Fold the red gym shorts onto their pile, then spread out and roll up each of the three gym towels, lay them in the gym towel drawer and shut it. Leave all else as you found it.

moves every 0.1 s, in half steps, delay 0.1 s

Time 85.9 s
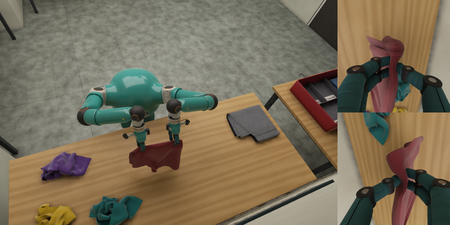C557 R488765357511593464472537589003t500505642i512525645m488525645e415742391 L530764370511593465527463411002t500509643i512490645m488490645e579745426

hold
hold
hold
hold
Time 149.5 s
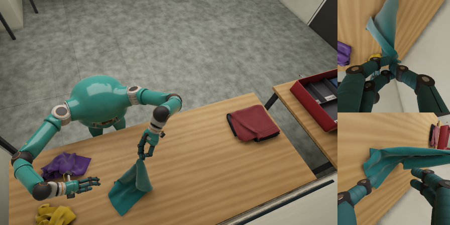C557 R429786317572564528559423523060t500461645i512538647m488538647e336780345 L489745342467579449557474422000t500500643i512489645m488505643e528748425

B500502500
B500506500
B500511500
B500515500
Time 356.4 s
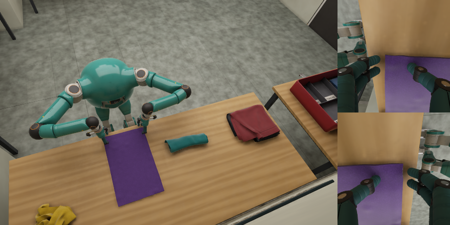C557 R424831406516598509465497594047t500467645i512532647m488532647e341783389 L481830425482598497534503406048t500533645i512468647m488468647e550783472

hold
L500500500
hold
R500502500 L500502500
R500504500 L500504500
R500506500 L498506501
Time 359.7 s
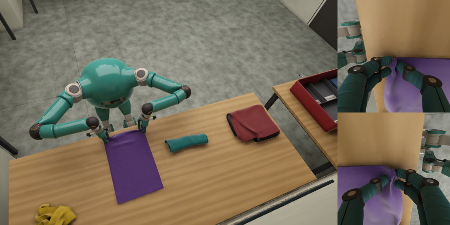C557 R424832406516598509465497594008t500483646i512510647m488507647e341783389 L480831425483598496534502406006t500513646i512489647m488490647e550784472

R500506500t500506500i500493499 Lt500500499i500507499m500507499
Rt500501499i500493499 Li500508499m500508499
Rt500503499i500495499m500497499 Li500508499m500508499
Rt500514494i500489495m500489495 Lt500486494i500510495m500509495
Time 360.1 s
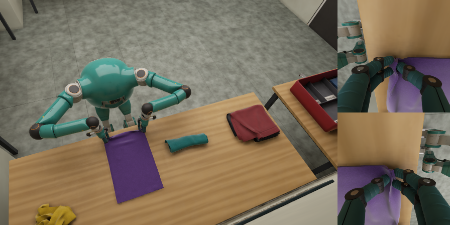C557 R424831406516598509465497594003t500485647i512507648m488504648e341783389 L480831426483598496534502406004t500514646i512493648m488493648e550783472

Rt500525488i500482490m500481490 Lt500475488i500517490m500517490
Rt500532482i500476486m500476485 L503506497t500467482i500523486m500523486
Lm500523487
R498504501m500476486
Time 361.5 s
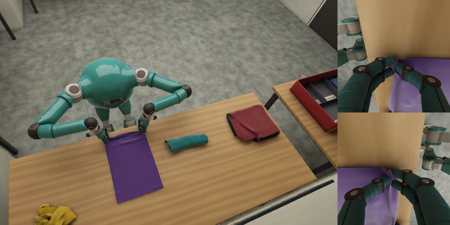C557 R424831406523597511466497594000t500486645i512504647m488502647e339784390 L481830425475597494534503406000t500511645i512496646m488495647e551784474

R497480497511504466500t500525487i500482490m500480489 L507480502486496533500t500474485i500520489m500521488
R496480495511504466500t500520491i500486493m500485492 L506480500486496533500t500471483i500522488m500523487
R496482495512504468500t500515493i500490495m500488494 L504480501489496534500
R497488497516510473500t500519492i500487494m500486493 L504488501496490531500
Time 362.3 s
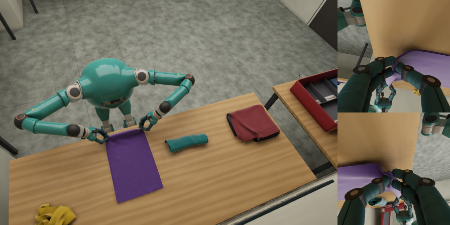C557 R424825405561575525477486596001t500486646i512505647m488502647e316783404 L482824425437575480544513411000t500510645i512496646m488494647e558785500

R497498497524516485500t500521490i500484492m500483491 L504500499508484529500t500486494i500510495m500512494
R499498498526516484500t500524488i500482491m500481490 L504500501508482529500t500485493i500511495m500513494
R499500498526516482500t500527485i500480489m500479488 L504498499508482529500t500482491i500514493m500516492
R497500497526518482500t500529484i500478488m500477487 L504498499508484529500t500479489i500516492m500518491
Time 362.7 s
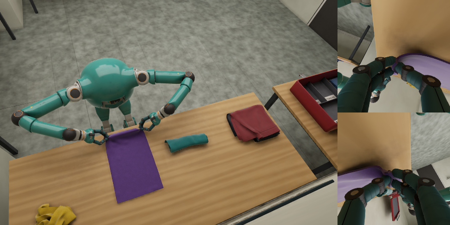C557 R424824404573561530487470595000t500486646i512505647m488502647e310783409 L482824425425561475550529419000t500510645i512496647m488494647e558785506

R497498497524518485500t500530483m500476486 L502500499508484529500t500477487i500518490m500520489e499496522
R499500496527516492500i500478488 L504500499517482524500t500474485i500520489m500522488
R499500498530516502500 L504500499526484518500t500472483i500522487m500524486
R499500498532516506500 L501502497527486516500i500522488
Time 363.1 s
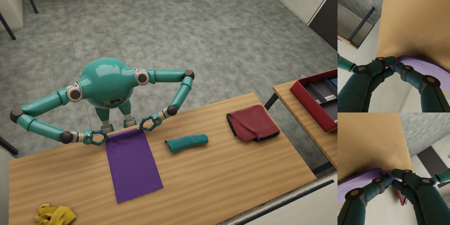C557 R424823404581549531495453588000t500487646i512504646m488502647e307783412 L482823424418549471553547429000t500509645i512496646m488494647e558785510

R499500496532516506500e504498499 L502502499529486515500
R499502496534514507500 L502500499530484517500
R499500498534514507500 L502500499530484517500m500523487
R499500498532516507500t500527485i500480489m500478487 L502500499529486515500t500478486i500520489m500512493
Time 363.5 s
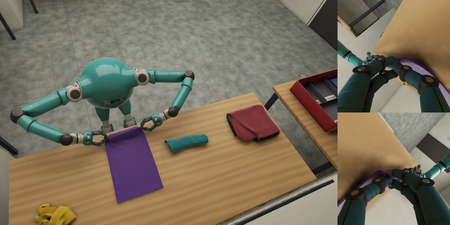C557 R424823403583545533507433574000t500487646i512504646m488502647e308783412 L482824424415545471553567448000t500507644i512496646m488503643e558785509

R499500498532516506500t500522489i500484492m500482490 L502500499529486515500t500483491i500516492m500507496
R499502498532516506500t500516493i500489495m500487494 L501500497530484517500t500489495i500511495m500503499
R501502497532516507500t500515493i500490495m500488494 L501502497530484517500t500490495i500510495m500502499
R501500497532514507500 L501500497529486515500m500503498
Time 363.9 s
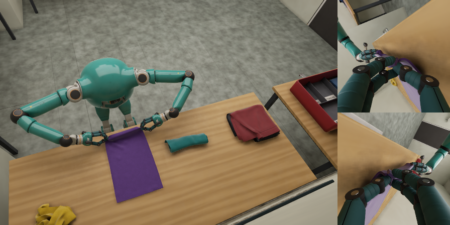C557 R425823402585541533519418554000t500486646i512504646m488503647e307783412 L483823424413541471549582470000t500507644i512495646m488502644e558786509

R499498498532514506500 L502500499529486515500t500489495i500511495m500504498
R499500498532516506500 L500500500527486516500
R499500498532516506500 L500500500527484516500
R500500500532516507500 L501500497530484517500
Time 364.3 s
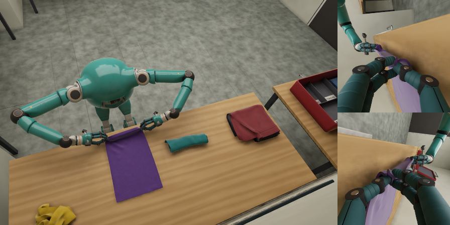C557 R425823402587537533527409530000t500486646i512505646m488503648e307784412 L483824423412537470540591494000t500507644i512495647m488501644e558787510

R499500498532516507500e497514503 L501500497530486517500
R501500497532514507500 L501502497531488514500e503514501
R501502497533512509500 L501500497532488512500
R501500497532512512500 L503500497532488512500e503512501
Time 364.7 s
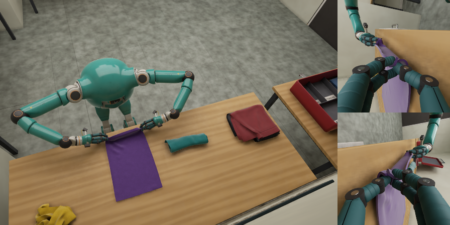C557 R425823401588534532535406504000t500487646i512505646m488503648e306786413 L483824423411534468529594519000t500507644i512495647m488501644e559788510

R501500496532512512500 L503500497530488513500
R501500496532512512500e501500497 L501500497533488514500e500514500
R501500496534512511500 L501498496533488514500
R501502496534512511500 L501502496532488512500e502514499
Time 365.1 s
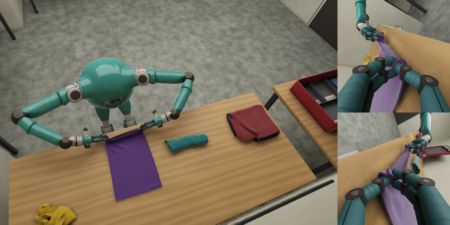C557 R425823401588534533542412478000t500487646i512505646m488503648e307786412 L483823422411533468517588543000t500507644i512495647m488501644e559790510

R501502497534514511500 L501502497532488512500
R501498497532514512500 L501498497533488514500e499514498
R501496496531512510500 L501496497532488512500
R501502496532512512500 L501502497533488514500e500514500
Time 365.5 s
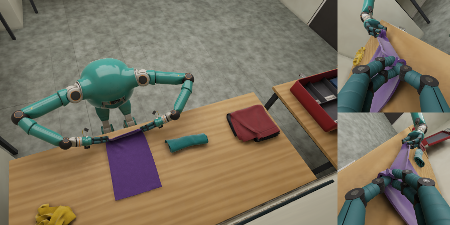C557 R426823400589533532545424453000t500487646i512504646m488503648e307787412 L483823421411532468505576565000t500507644i512495647m488501644e559793509

R499504498534512511500 L501502496533488514500e501522502
R501500497532512512500 L503500497532488512500
R501500497532512512500 L503500497532488512500e499510498
R501500496532512512500 L501500497532488512500e499512498
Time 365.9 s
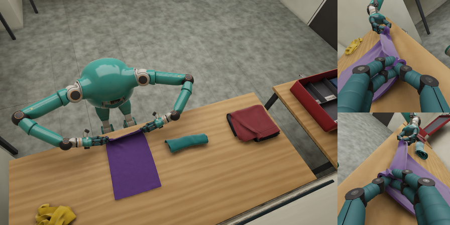C557 R426824399589533533546443432000t500487645i512504646m488503648e307787411 L483823421411532468492558581000t500507644i512495647m488501644e559796509

R501500496534512511500 L501500497533488514500e500512500
R501500497534512511500 L501500497533488514500e499512498
R499500498531512510500t500514494 L501500496532488512500e499512498
R501500497531512510500 L501500496532488512500e499512498
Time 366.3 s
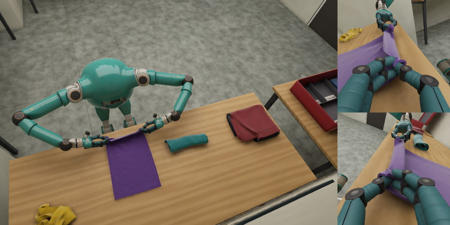C557 R426824399589532533543466416000t500487645i512504646m488503648e308788411 L483823420410531468479535592000t500507644i512495647m488501644e559798509

R501500497534512511500 L501500497532488512500e499516503
R501500497534512513500e498512501 L501502497532488512500e498518501
R501502497533512514500e496518501 L501502497533488514500e498520501
R501502496533512514500e498518501 L501502497534488513500e498522501
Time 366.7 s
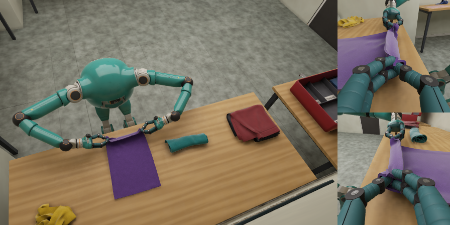C557 R426824398589532532536491407000t500487645i512504646m488503648e308790411 L483823419411531468469509595000t500507644i512495646m488501644e558801509

R501498496533514514500e498516501 L501500496534488511500e498522501
R501500496533514514500 L502500495534488511500e498522501
R501500497534512511500e500516500 L501500497534488511500e497518499
R503500497534512511500e498522501 L501498497534488511500
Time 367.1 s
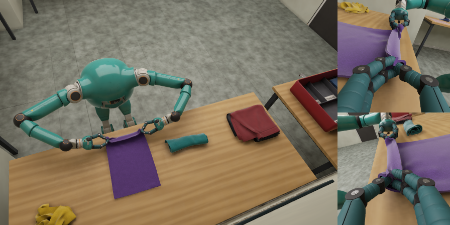C557 R426824397589533531527518405000t500488645i512504646m488503648e307793411 L484823418411531467461482590000t500507644i512495646m488501644e558806509

R501502496533512514500e499522503 L499500496534488511500e501500497
R501500496533512514500e500518500 L501500496534488511500e499508496
R501500497534512513500e502520499 L501500496534488511500
R501500497534514513500e499518503 L501500497534488511500
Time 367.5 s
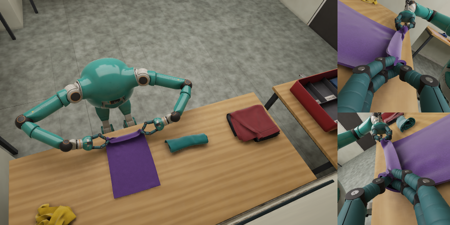C557 R427824397589533532516543411000t500488645i512504646m488503648e308797411 L484823417411532468456457579000t500507644i512496646m488501644e558808508

R501500497533514514500e504516499 L501500497534486511500
R501500497533512514500e502518499 L501500496534486511500e500504500
R501500497534512513500e504522499 L501502496534488511500
R503500497534512511500e502516499 L501500496532488512500
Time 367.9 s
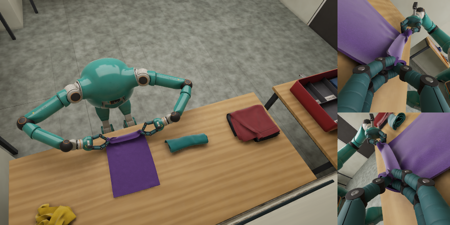C557 R427824396589534531502565424000t500488645i512504646m488503648e308802411 L484823417411533467454435560000t500507644i512496646m488501644e558806507

R501502497533512514500 L501500496534488511500
R501500496533512514500 L501500497534488511500
R501500496533514514500e501498497 L503500497534488511500e499498498
R501500497532514512500 L503500497532488512500
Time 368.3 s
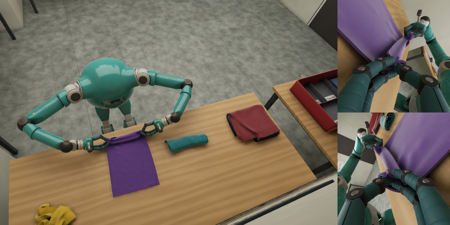C557 R427825395588535532489581443000t500488645i512504646m488503648e309802410 L484824416412534468456418537000t500507644i512496646m488501644e558805506

R501500497534512513500 L501500496534488511500
R502500495534512513500 L501500496534488511500
R502500495533512514500 L501500496534488511500
R501500497531514514500 L501500497533486509500
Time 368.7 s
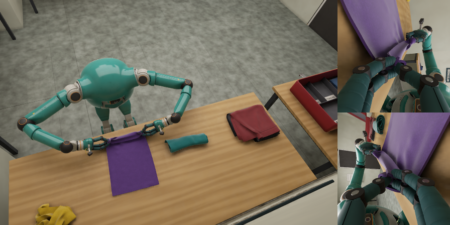C557 R428825395588535532476591467000t500488645i512504646m488503648e309801410 L484824415411534468461409511000t500507644i512496646m488501644e558804505

R501502497529514515500 L501500497532484507500
R502502499529516515500 L499502498532486507500
R503502497529516515500 L499502496532486507500
R501502497530514517500 L501502496532486507500
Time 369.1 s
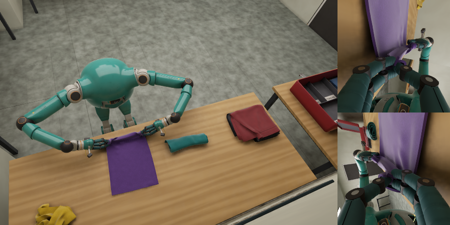C557 R428825394588538530463593491000t500488645i512504646m488503648e310798409 L484824414413537468467407484000t500507644i512496646m488501644e558800504

R501502496529514515500 L501502497530486506500
R501500497518510508500 L501502497518490504500
hold
Rt500515493i500489495m500486493 L500500500502500499500
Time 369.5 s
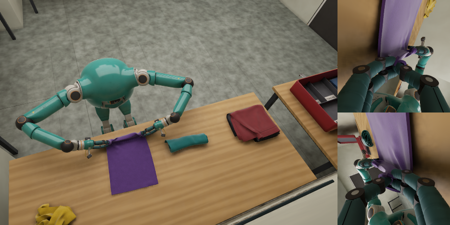C557 R429825394587540530456589509000t500488645i512504646m488503648e310795408 L485825413414539467473410465000t500507644i512496646m488501644e558798504

Rt500518492i500487494m500484492
Rt500521490i500485493m500482490
R500500500503500501500t500524487i500482491m500479488 L500500500502500499500
R500502500513506508500t500527485i500480489m500477486 L502500499513494502500
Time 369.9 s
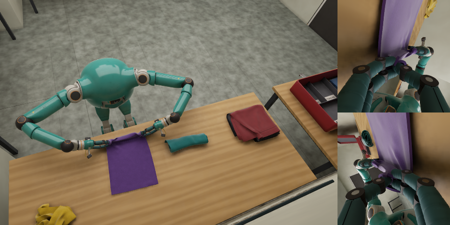C557 R428825394587540530456589509000t500488645i512504646m488503648e310795408 L485825413414540467472411465000t500507644i512496646m488501644e558798503

R501502497524512513500t500528483i500479488m500476485 L501500497525488506500
R503502497527514516500t500525485i500481489m500477486 L501502497532486507500
R503502497530514517500t500520489i500485492m500482490 L501502496532486507500
R501502497530516517500t500514494i500490496m500487494 L501502496532486507500
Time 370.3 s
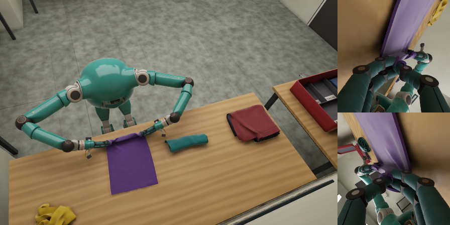C557 R429826393585543530449581528000t500489645i512503646m488502647e311794407 L485825413415542468479418446000t500507644i512496646m488501644e558796502

R501502497530516517500t500513495i500491496 L501502496532484507500
R501500497529514515500 L499502496532484506500
R503500497528514513500t500513494 L499502498532486506500
R501500497518510508500 L499500498520492503500
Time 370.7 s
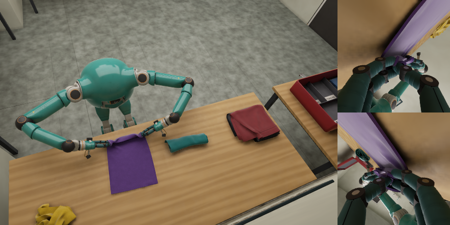C557 R429826393583547530445566550000t500488645i512504646m488503648e312792406 L485825412417546469490433426000t500507644i512496646m488501644e558794501

R500502500506502504500i500490495
R500500500t500515493i500489495m500485493
R500500500500500500500t500518491i500487493m500483491
R500500500t500520489i500485492m500481489
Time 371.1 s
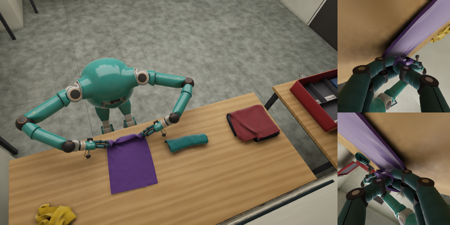C557 R429826392582548530444562555000t500489645i512503646m488503648e313792405 L485826412417547470493437422000t500507644i512496646m488501644e558793500

Rt500523488i500483491m500479488
R502500499503502501500t500526485i500480489m500476486 L500502500504498501500
R503502497512508509500t500528484i500479488m500475485 L501504497515492501500
R504506492518512515500 L501506497524486502500
R504506492519512517500t500524486i500481490m500478487e511486490 L501506497524484502500
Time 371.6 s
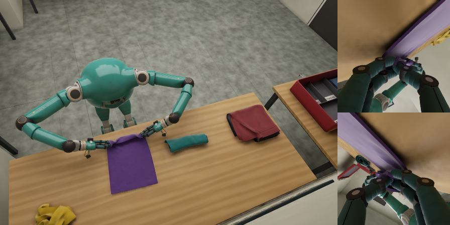C557 R430826392582549530444556560000t500489645i512503646m488502648e313791405 L485826411418549470496443418000t500507644i512496646m488501644e558793499

R505506496517512513500t500518491i500486493m500482491e512466493 L501506496522486501500e499480492
R503504497517512513500t500513494i500490495m500487493e517448494 L499504496522488501500e498462490
R502504495515510512500 L501502496519488500500
R502506493515510512500t500513494e521448494 L501508497519488500500e493442486
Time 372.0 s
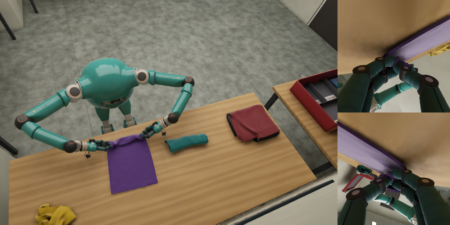C557 R431828391579554530444542572000t500489645i512503646m488503648e316785403 L485827411421553470505458410000t500507644i512496646m488501644e558788498

R502504495512508510500t500514493i500489495m500485492e519448495 L501504497517490500500e491440486
R499500496t500513494i500490495m500486493
R497502499501502502500
Rt500516492i500488494m500484492
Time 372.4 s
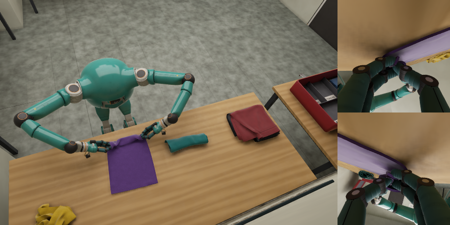C557 R431828390577556530446534577000t500489645i512503646m488503648e320776402 L485828410422556471511466407000t500507644i512496646m488501644e556778495

Rt500519491i500486493m500482491
R501500502t500521489i500484492m500480489
Rt500519490i500486493m500482490 Lt500491495i500509496m500504498
R500500500500498500500t500511494i500495496m500493494 L501500502497500499500t500497498i500502498m500496500
R500500500497498499500t500499499i500507500m500507498 L503500501t500506500i500493500m500487502
R501502502497498499500t500494501i500512501m500512499 L502500499497502499500t500510501i500489500m500484502
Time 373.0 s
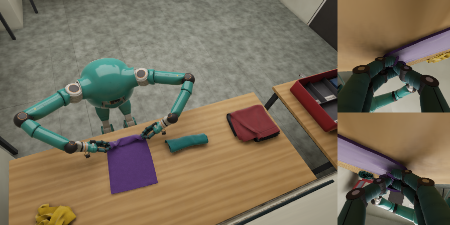C557 R431828390577556530445535576000t500489645i512504646m488504647e320776402 L485828410422556470510465407000t500507644i512495646m488500644e556778496

R501502502497498499500i500512501m500512500 L502500499497502497500t500510501i500489500m500485502
R500500500497496499500t500493501i500510500m500512500 L500500500495502498500t500509502m500488502
R498498501497496499500t500495501i500506500m500509500 L503500501496502499500t500504501i500496501m500494501
R493498498496498499500 L508498504497504499500i500499501m500496501
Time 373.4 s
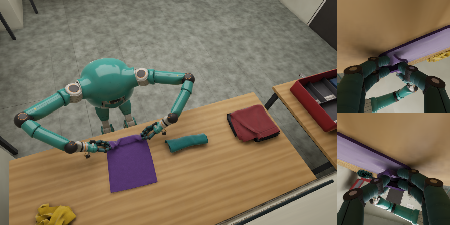C557 R431829390577556530444537574015t500483645i512515646m488516646e320776402 L486828410423556470508462408016t500517645i512485646m488484646e556778496

R488496496495498498500t500499500i500503501 L512496504497504497500t500500499i500499500
R487494494495496498500t500508497i500496499m500494499 L512494504495504498500t500494498i500503499m500504499
R488494496495496498500t500517493i500489496m500487496 L512494504496502499500t500490497i500506498m500508498
R488496496t500523489i500482493m500481493 L512496504496502499500t500487495i500509497m500511496
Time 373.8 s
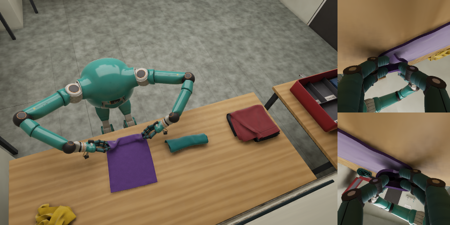C557 R428828389577556530443540571014t500485644i512516646m488517646e318776403 L488827411423556470505459409014t500516645i512485646m488483646e557778497

R488496496497498499500t500517492m500485495 L513496506495504498500t500503502i500499501m500499501
R487494494495496498500t500487506i500507504m500507504 L513494506495504498500t500507503
R485492495495496498500 L513492506495504498500
R485486493493496498500t500486506 L515486505495504498500i500497501
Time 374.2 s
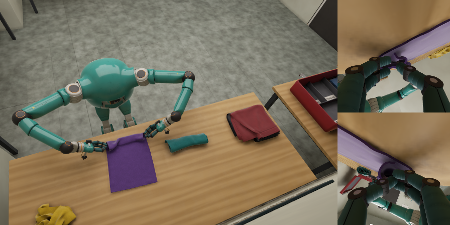C557 R426826388577556530442544569000t500494642i512508644m488509644e316776405 L491826412423556470503456410011t500515645i512487646m488486647e557778500

R482480492493494498500 L517480507494504496500t500501500
R480478492493494498500i500502500 L520478508494506496500
R481480494494494500500 L520478508494506496500
R483478493492496501500 L520478508494506496500
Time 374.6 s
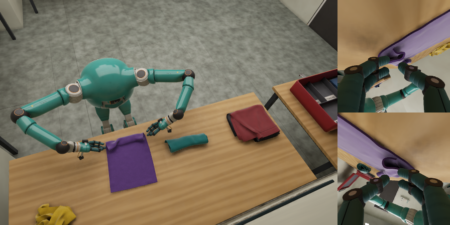C557 R421822387577556530440548564014t500484645i512515647m488515647e314775407 L495822414423557471498452412015t500516646i512485647m488484647e557777503

R485482495493496498500 L515482507495504498500
R490490497 L508490504497502499500
R497498499
hold
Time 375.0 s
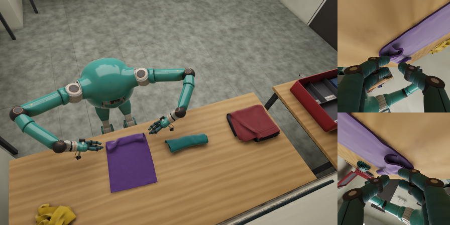C557 R419819386577557530439550561014t500484646i512515647m488515647e312774409 L498819415424558471495450414015t500516646i512485647m488484647e557775505

hold
hold
R501496502493496498500t500497500i500503500m500503500 L499496498492508496500t500503500i500497500m500497500
R499492503483490495500t500488500i500511500m500511500 L499492498483514495500t500511500i500489500m500489500
R499490503480488492500t500480500i500519500m500519500 L500492500481516494500t500519500i500481500m500481500
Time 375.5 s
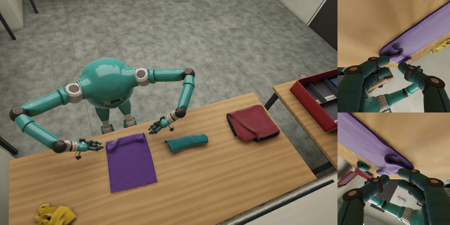C557 R419819386576557530438552559015t500483646i512516647m488516647e312774409 L497818415424558471492448415016t500517646i512484647m488484647e557776505

R498490505480488492500t500475500i500525500m500525500 L500492500481518494500t500525500i500475500m500475500
R499490504481490494500t500473500i500528500m500528500 L500490500480518492500t500523500i500477500m500477500
R499490503476486492500t500478500i500524500m500524500 L500490500478520491500m500485499
R499492503453468483500m500515499 L500494500456536484500
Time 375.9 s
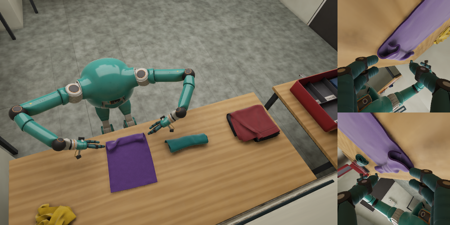C557 R419817387577558528437563545064t500458646i512540647m488540647e311773411 L497816415423557473479437426063t500541646i512461647m488461647e557776504

R499498503430448476500 L500498500430552476500e499500498
R500500500420440472500 L500500500418560472500
R502500499417438470500e500498500 L500500500415562471500
R500500500415438471500 L500502500417562470500
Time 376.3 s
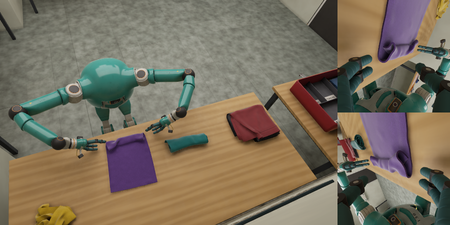C557 R418816387577558527443581490093t500445646i512555647m488554647e310774411 L497815415422557473449418472077t500548646i512454647m488454646e557776504

R500500500415436471500 L500500500417562470500
R500502500418436472500 L500500500415562471500
R500500500417438470500 L500500500415562471500
R500500500417438470500 L500500500417562470500
